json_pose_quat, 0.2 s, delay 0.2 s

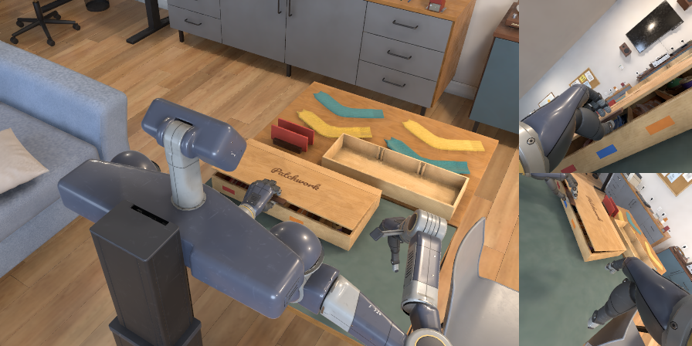R 419 -326 162, 0 0 -100, 77 64 0, 96, tips 15 -12 123, 24 106 124, 6 106 126, -10 40 66, -21 39 59. L 487 63 100, 76 -1 -65, -65 0 -76, 15, tips 15 -32 124, 21 -62 125, 4 -62 125, -13 -63 121, -28 -65 109. Base. Camera -506 -506 1207, 64 40 -66, 53 -85 0
{"right": {"position": [0.419, -0.326, 0.162], "rotation": [0.002, -0.424, -0.906, 0.001], "gripper": 0.096, "thumb": [0.015, -0.012, 0.123], "index": [0.024, 0.106, 0.124], "middle": [0.006, 0.106, 0.126], "ring": [-0.010, 0.040, 0.066], "little": [-0.021, 0.039, 0.059]}, "left": {"position": [0.487, 0.063, 0.100], "rotation": [0.295, -0.641, 0.642, -0.300], "gripper": 0.015, "thumb": [0.015, -0.032, 0.124], "index": [0.021, -0.062, 0.125], "middle": [0.004, -0.062, 0.125], "ring": [-0.013, -0.063, 0.121], "little": [-0.028, -0.065, 0.109]}, "base": [0.000, 0.000, 0.000]}

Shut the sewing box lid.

{"right": {"little": [-0.022, 0.040, 0.059]}, "left": {"position": [0.487, 0.063, 0.096], "rotation": [0.295, -0.641, 0.642, -0.299], "gripper": 0.014, "thumb": [0.015, -0.033, 0.124]}}
